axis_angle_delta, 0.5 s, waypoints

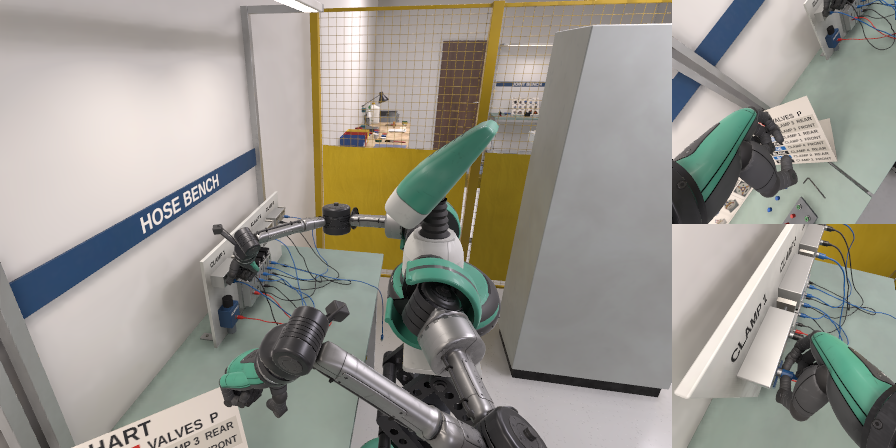R 615 -63 231, 47 22 -86, -3 -97 -26, 0, tips 15 36 105, 18 57 109, 7 45 62, -10 43 56, -22 42 51. L 287 480 382, 1 0 -100, -90 43 -1, 10, tips 18 -29 106, 18 -65 107, 6 -43 74, -10 -40 65, -21 -39 59. Base. Camera 85 887 886, 18 -90 -40, -98 -19 -1

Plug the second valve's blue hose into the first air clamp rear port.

right position: -0.3 0.1 0.2; rotation: 0.19 -0.94 0.27 0.3; thumb: 0.5 1.7 -1.0; index: 0.4 -1.9 -1.3; middle: 0.0 0.0 0.0; ring: 0.0 -0.1 0.0; little: 0.0 0.0 0.0
left position: 0.4 0.1 -0.1; rotation: -0.17 0.99 0.00 0.2; thumb: 0.0 0.1 0.0; index: 0.0 0.0 0.0; middle: 0.0 0.0 0.0; ring: 0.0 0.0 0.0; little: 0.0 0.0 0.0
base: 0.0 0.0 0.0
